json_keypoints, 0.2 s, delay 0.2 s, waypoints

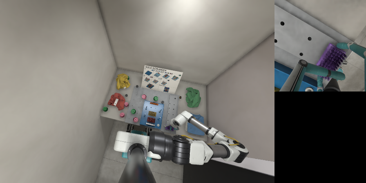R 230 -317 817, 0 0 -100, -100 6 0, 96, tips 0 53 154, 48 27 200, -48 27 200. Base. Camera 31 -2 2033, 40 7 -91, 16 -99 -1
{"arm": {"points": [229.5, -317.4, 937.5, 287.3, -320.9, 817.5, 171.8, -313.4, 817.5], "thumb": [0.0, 52.8, 154.2], "index": [48.0, 26.7, 199.5], "middle": [-47.9, 26.9, 199.8]}, "base": [0.0, 0.0, 0.000]}

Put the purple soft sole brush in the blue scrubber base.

{"arm": {"points": [229.1, -317.0, 937.6, 278.7, -320.3, 817.8, 180.5, -314.1, 817.4], "thumb": [0.0, 53.0, 154.1], "index": [20.9, 19.3, 196.7], "middle": [-20.9, 18.3, 196.5]}, "base": [-0.3, 0.4, 0.000]}
